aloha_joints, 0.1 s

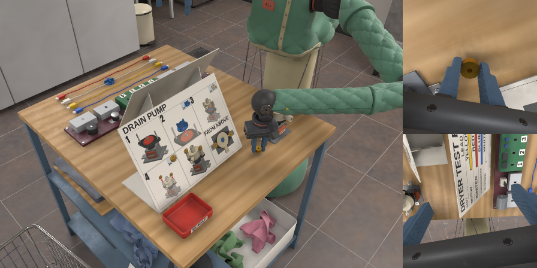R joints 101 34 -70 96 -77 115 -113, 751 -116 469, 0 0 -100, 0 -100 0, 110. L joints 72 51 -79 106 78 -89 99, 754 253 24, 0 0 -100, 70 -71 0, 24. Torso joints 693. Base. Camera 1681 646 948, -62 -43 -65, -57 82 0
[1.250, 0.884, -1.387, 1.855, 1.353, -1.560, 1.731, 0.22, 1.766, 0.595, -1.215, 1.683, -1.347, 2.005, -1.976, 1.00, 0.693, 0.000, 0.000, 0.000]

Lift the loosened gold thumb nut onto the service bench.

[1.234, 0.882, -1.391, 1.851, 1.338, -1.546, 1.731, 0.17, 1.763, 0.596, -1.216, 1.688, -1.349, 2.002, -1.974, 1.00, 0.696, 0.000, 0.000, 0.000]
